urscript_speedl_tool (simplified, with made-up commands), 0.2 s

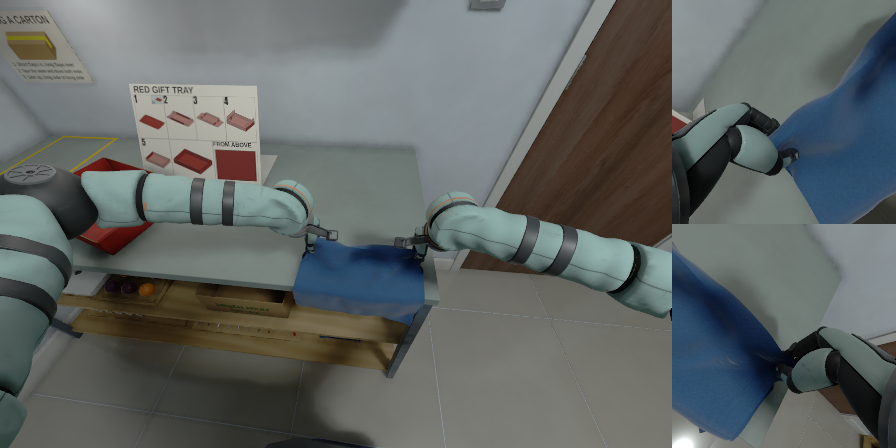R 173 480 336, -2 98 -19, 13 19 97, 0, tips 15 48 98, 19 62 109, 3 49 106. L -68 480 372, -2 98 -18, -13 -18 -98, 0, tips 14 -36 102, 19 -47 105, 4 -46 104. Base. Head 8 36. Camera 1314, -2 73 68, 100 3 0

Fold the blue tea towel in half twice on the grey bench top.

right: speedl(in_tool([-0.001, 0.067, 0.020, 0.15, 0.02, 0.00]), a=5)
right: rq_move(255)
right: set_thumb([0.000, 0.000, 0.000])
right: set_index([0.000, 0.000, 0.000])
right: set_middle([0.000, 0.000, 0.000])
left: speedl(in_tool([0.002, -0.070, 0.013, -0.15, 0.02, 0.01]), a=5)
left: rq_move(255)
left: set_thumb([0.000, 0.000, 0.000])
left: set_index([0.000, 0.000, 0.000])
left: set_middle([0.000, 0.000, 0.000])
set_base([0.000, 0.000, 0.00])
set_head([0.00, 0.00])
